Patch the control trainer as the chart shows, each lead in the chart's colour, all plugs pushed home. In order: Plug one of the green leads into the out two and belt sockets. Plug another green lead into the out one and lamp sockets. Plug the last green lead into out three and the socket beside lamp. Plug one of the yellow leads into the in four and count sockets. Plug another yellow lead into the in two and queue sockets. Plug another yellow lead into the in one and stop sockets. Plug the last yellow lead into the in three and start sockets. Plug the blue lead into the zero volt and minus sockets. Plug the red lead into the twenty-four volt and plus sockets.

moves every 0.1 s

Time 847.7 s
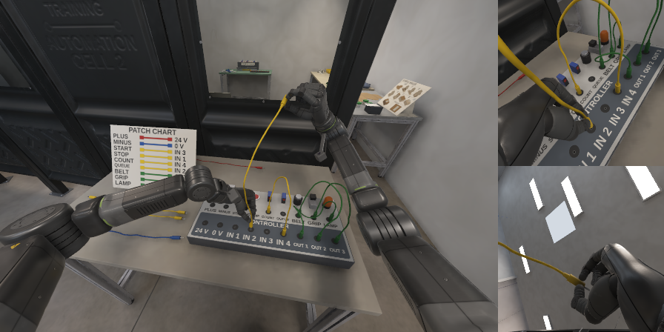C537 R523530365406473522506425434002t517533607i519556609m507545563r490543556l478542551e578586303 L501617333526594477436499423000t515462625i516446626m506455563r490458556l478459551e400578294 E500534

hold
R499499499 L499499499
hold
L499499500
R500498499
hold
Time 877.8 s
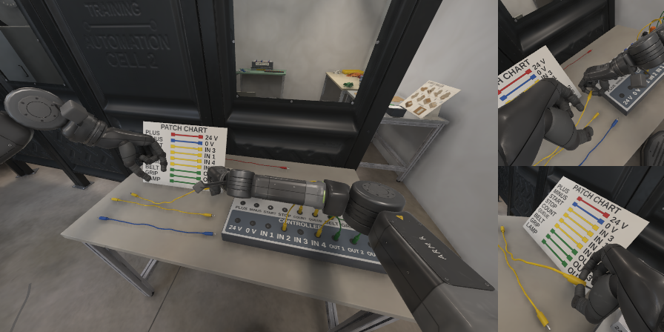C537 R464609360460589522465463586001t517534606i519556608m507545563r490543556l478542551e569575309 L437570335529594481448499415017t515476624i515431625m507457574r490460566l479461559e371555264 E500534

R505466495526493512500e522519490
R505467494526493512500
R505467494526493511500
R505466495527493511500
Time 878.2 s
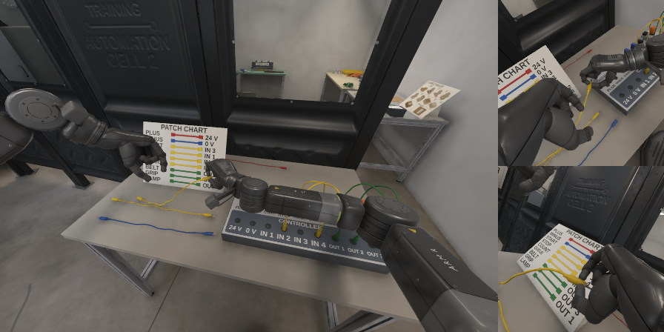C537 R465597360446573543465435567001t517534606i519556608m507545563r490543556l478542551e577583305 L437570335529594481448498415017t515476624i515431625m507457574r490460566l479461559e371555264 E500534

R505466495527494511500
R506466495528494511500e502540479
R506465494528494511500e495543477
R506466494527495510500e486548473
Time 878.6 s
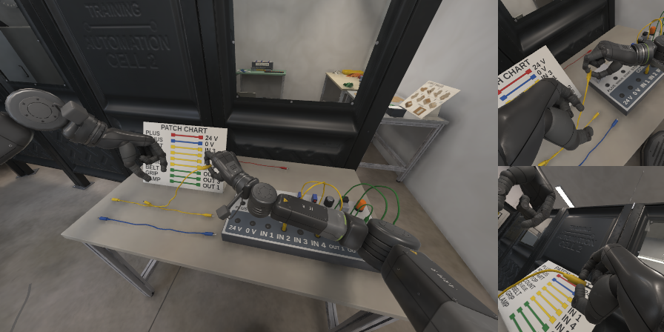C537 R466581358432542561473409532001t517534606i519556608m507545563r490543556l478542551e579597298 L437570335529594481448499415017t515476624i515431625m507457574r490460566l479461559e371555264 E500534

R505472494523496508500e477550472
R504477495519497506500e467549469
R502479495517497506500
R503479497517498505500
